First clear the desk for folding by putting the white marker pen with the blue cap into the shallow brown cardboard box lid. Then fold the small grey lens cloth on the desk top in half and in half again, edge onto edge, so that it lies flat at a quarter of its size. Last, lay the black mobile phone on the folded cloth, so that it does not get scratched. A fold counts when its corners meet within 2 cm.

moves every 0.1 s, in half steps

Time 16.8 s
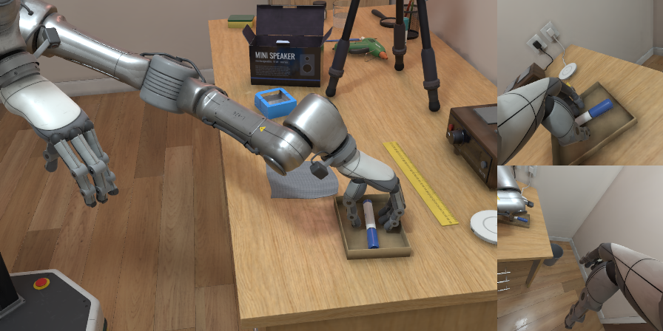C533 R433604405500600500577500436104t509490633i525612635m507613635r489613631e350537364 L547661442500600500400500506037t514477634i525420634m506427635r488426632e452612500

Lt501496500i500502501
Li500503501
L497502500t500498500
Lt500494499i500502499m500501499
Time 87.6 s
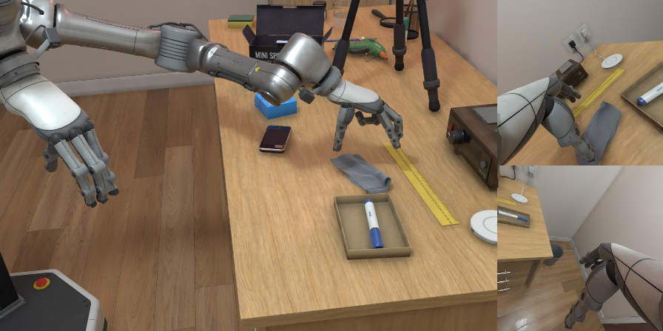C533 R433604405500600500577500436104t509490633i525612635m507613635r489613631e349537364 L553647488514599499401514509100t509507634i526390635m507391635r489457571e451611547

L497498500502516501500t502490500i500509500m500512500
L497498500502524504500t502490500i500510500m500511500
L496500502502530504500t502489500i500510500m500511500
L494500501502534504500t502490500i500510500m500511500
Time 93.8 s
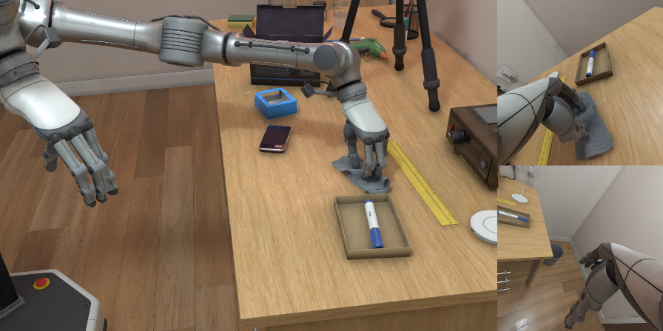C533 R433604405500600500577500436104t509490633i525612635m507613635r489613631e350537364 L551662488501600498454502589023t516467633i525428635m507427634r489457569e457602533

Lt500491498i499504499m499504499r500500497
L494502501t500495499i500504499m500504499r500500497
Lt499497500r500500497
Lt499497500i500503500r500499497
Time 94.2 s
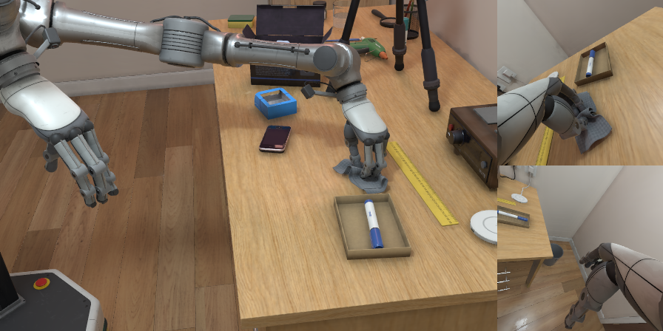C533 R433604405500600500577500436104t509490633i525612635m507613635r489613631e350537364 L551662488501600497454503589009t518458631i525433633m507432633r489457566e457603533

L494502501t499497499i500502500m500502500r500499497
Lt499497499i500502500m500503500r500499497
Lt499498499i500502500r500499497
Lt499498500
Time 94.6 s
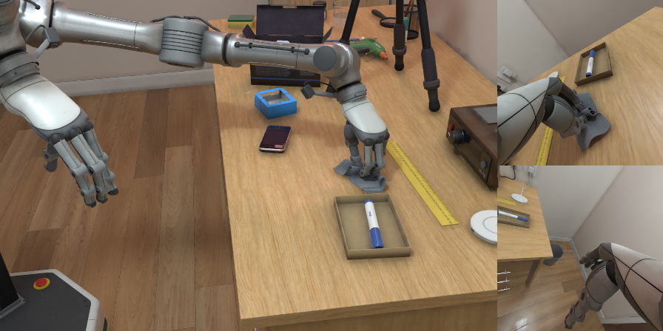C533 R433604405500600500577500436104t509490633i525612635m507613635r489613631e350537364 L551662488501600497454503589003t518455630i525436633m507435633r489455562e457603533

L494504501t499498500i500502500m500502500r500499499
Lt499498500r500498499
L494502501t499498499i500502500
Lt499497499i500502500m500502500
Lt499497499
L493504502t499497500i500502500
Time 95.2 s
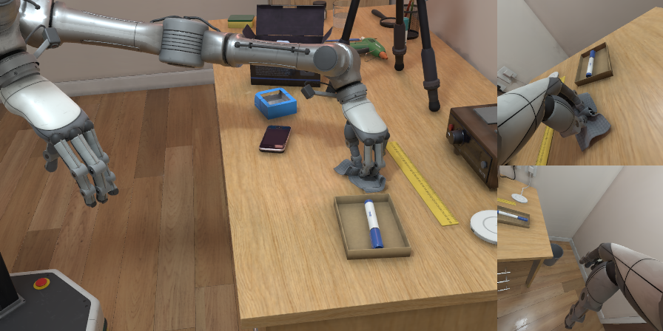C533 R433604405500600500577500436104t509490633i525612635m507613635r489613631e350537364 L551662488501600497454503589001t518454631i525437633m507436633r489453560e457603533

Lt499496499m500502499
Lt499496499i500503500
Lt499496499m500503500
Lt499496499
Lt500495498i499503499m499503499
Lt500494498i499504499m499503499
Lt500494498
L494504501t500494498
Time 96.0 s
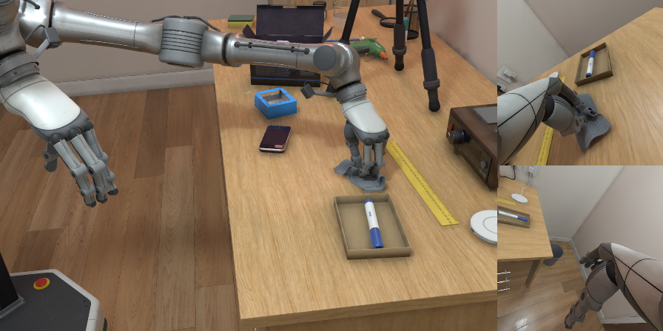C533 R433604405500600500577500436104t509490633i525612635m507613635r489613631e350537364 L551662488501600497454503589000t518454632i525438634m506438634r489453560e457603533

L494490501503498500500t500494498
L494474501503496500500t500494498m500503499
L494458501503492500500t500494498
L494448501502490501500t500494498i500505499
